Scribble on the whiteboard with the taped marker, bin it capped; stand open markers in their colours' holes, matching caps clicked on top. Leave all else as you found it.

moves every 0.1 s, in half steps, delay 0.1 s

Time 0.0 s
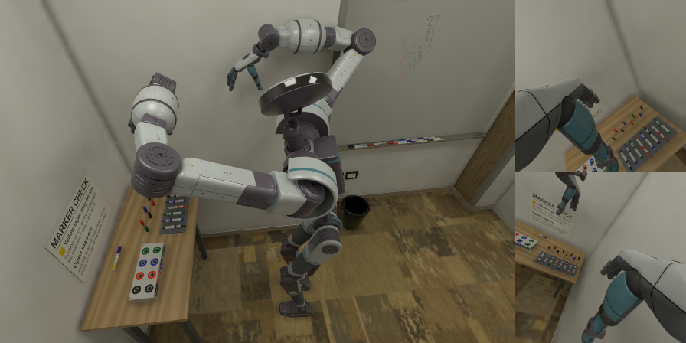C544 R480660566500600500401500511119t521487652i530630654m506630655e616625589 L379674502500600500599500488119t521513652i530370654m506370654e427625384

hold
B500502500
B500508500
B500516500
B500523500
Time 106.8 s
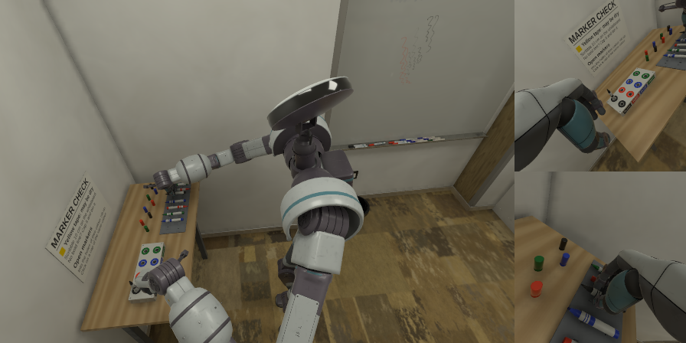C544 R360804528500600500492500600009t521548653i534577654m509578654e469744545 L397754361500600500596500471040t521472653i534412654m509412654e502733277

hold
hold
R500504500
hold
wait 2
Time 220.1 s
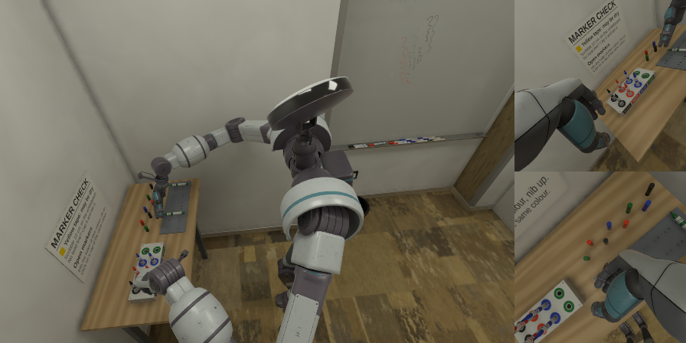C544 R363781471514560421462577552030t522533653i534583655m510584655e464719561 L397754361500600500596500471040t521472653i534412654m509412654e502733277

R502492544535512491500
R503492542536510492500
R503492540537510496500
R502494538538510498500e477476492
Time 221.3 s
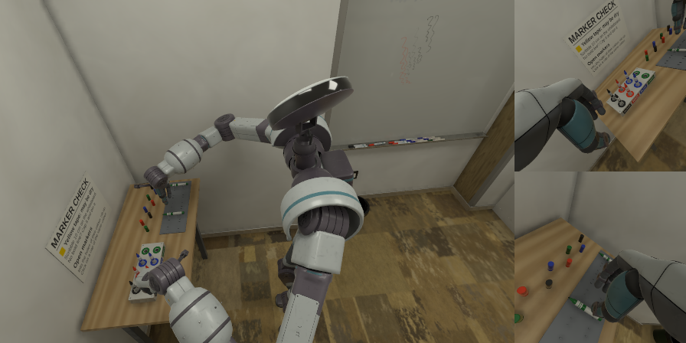C544 R364784498501599487486513598030t522533653i534583655m510584655e452710554 L397754361500600500596500471040t521472653i534412654m509412654e502733277

R499520492520504501500
R500510494511502500500
R501504497504500500500
hold
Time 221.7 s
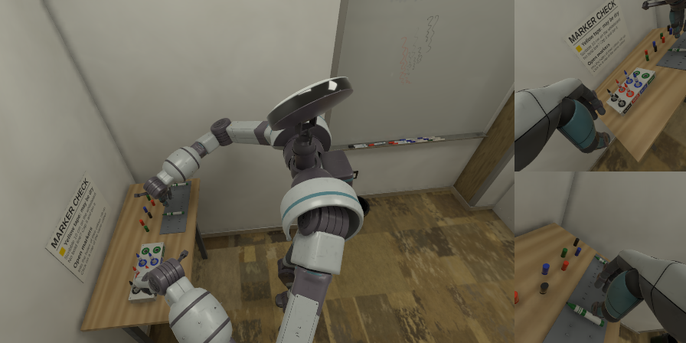C544 R363787498500600500489500599030t522533653i534583655m510584655e448712548 L397754361500600500596500471040t521472653i534412654m509412654e502733277

hold
R500530489500502500500t500502500i500498500m499498500e493508488
R498558479500504500500t500503500e490522474
R498574477t500506499i499497499m500497499e492534469
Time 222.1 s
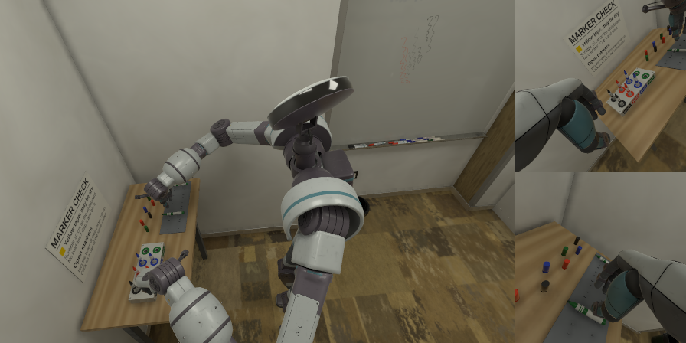C544 R364791496500600500490500599028t522534653i534583655m509583655e447713547 L397754361500600500596500471040t521472653i534412654m509412654e502733277

R495570483500502500500t500501500i500499500m500499500e495532470
R498562490t500499500e498528477
R501548497e501520487
R503534501
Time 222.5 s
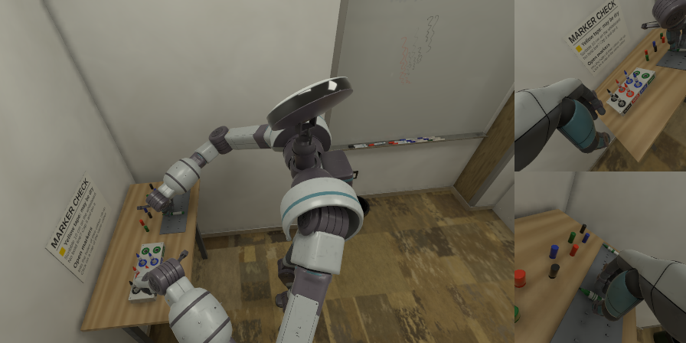C544 R363806493501600500491500600025t522536653i534581655m509581654e446720541 L397754361500600500596500471040t521472653i534412654m509412654e502733277

R500520500
R500510500
hold
hold
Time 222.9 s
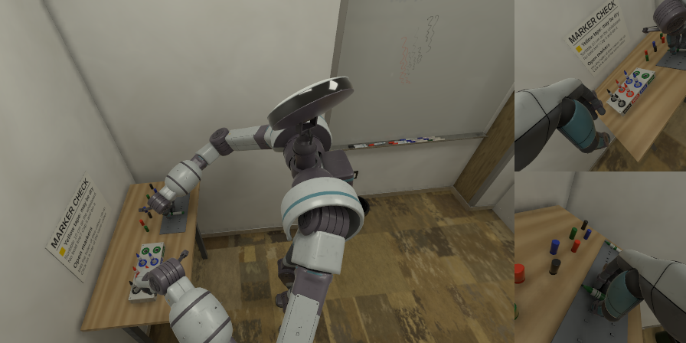C544 R363809493500600500491500600025t521535653i534581655m509581654e446722539 L397754361500600500596500471040t521472653i534412654m509412654e502733277

R500506500
Rt500500501i500498500m500498500
Rt500504500i500495500m500495500
R500508500
Rt500505500i500494500m500495500
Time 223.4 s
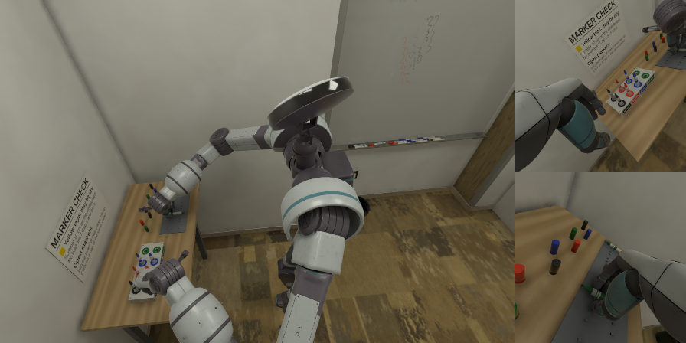C544 R363809493500600500491500600022t521536653i534578655m509578655e446722540 L397754361500600500596500471040t521472653i534412654m509412654e502733277

Rt500505500i500499500m500500499
Rt500505500m500501500
Rt500506500
Rt500507499
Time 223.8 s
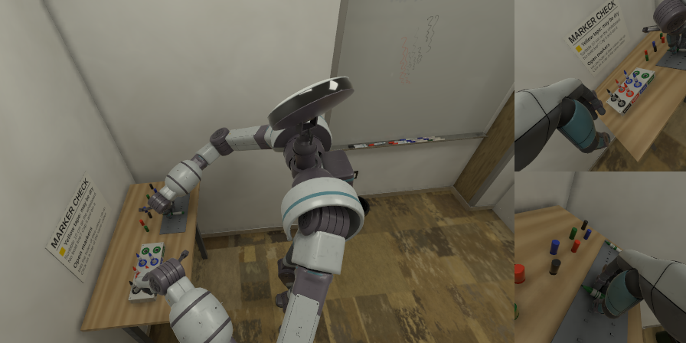C544 R363809493500600499491501600019t521539654i534578655m509578655e446722540 L397754361500600500596500471040t521472653i534412654m509412654e502733277

Rt500507499
Rt500508499
R501508502
Rt500505500
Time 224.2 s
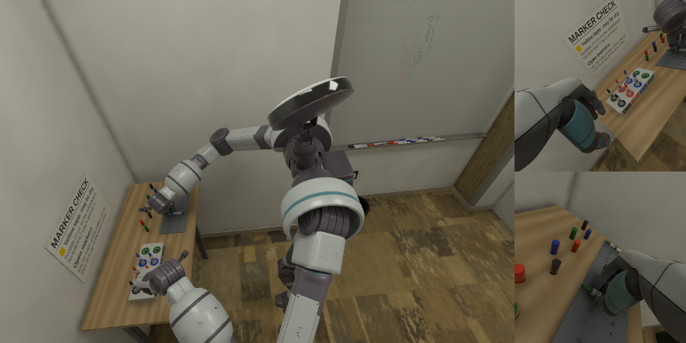C544 R363809493500600499491501600013t521544654i534578655m509579655e446722540 L397754361500600500596500471040t521472653i534412654m509412654e502733277

Rt500505500
Rt500501499i499498499m500499499
Rt501507497i499494498m500496498
Rt501513495i499492497m500493497
R501506502t502518494i499491497m500492497
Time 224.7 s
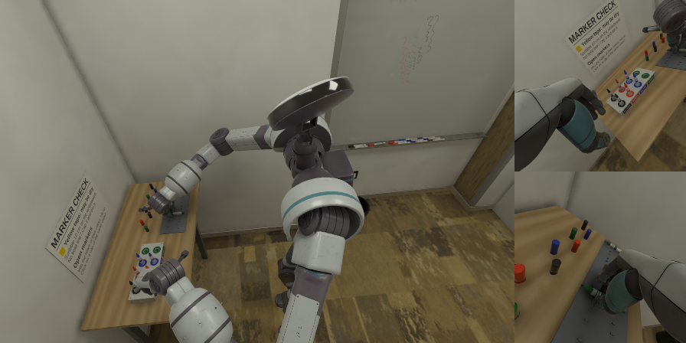C544 R363809493500600499491501600012t521545653i534578655m509578654e446722540 L397754361500600500596500471040t521472653i534412654m509412654e502733277

R501502502
R501500502
R501494502
R501486502
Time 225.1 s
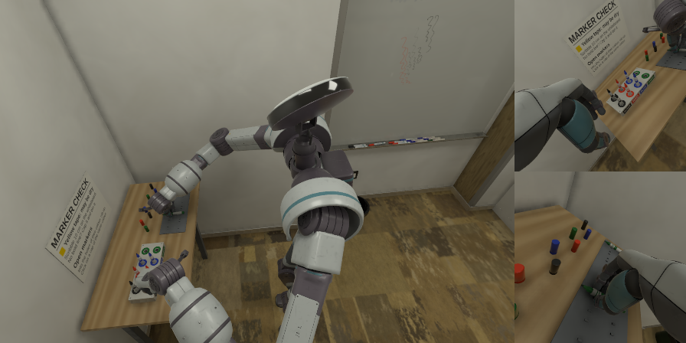C544 R363809493500600500491500600009t521547653i534577654m510577654e446722540 L397754361500600500596500471040t521472653i534412654m509412654e502733277

R500478500
R500476500500502500500
R500486500
R500496500
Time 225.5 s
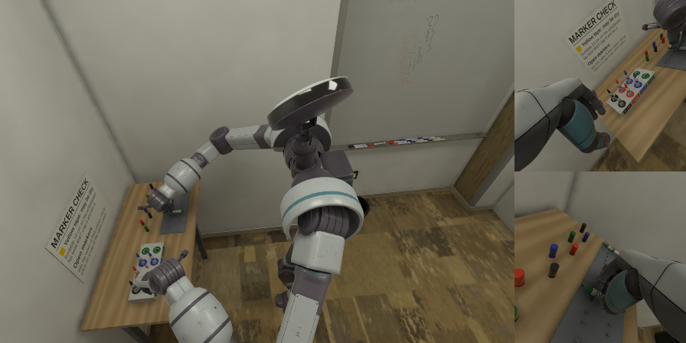C544 R363805493500600500492500600009t521547653i534576654m510577654e447720541 L397754361500600500596500471040t521472653i534412654m509412654e502733277

hold
hold
R501484502496494500500t502515495i499492498
R501468502489488500500t502513496i499493499m499494498
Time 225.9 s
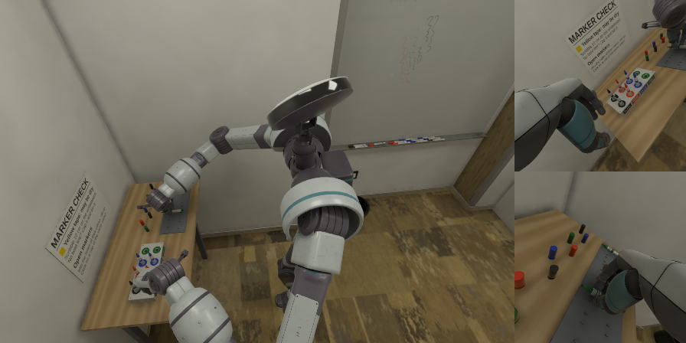C544 R363804493500600499491501600009t521547653i534576654m510577654e446720541 L397754361500600500596500471040t521472653i534412654m509412654e502733277

R500462504480482499500t501511497i499494499m499495499e520470546
R502466506474478499500t501510497
R500466506472474500500i499495498m500496498
R500466504470474501500t501509497
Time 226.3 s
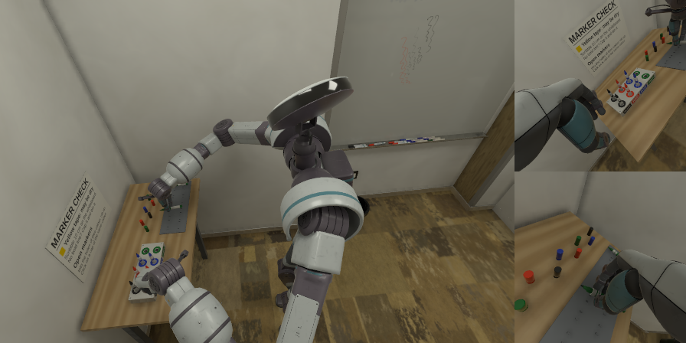C544 R363795493501599485477515596010t521547653i534577655m509577655e451715550 L397754361500600500596500471040t521472653i534412654m509412654e502733277

R498468501471474503500m500496498
R497468497471474503500
R496468491469474503500t501508497
R494470485470474505500i499496499
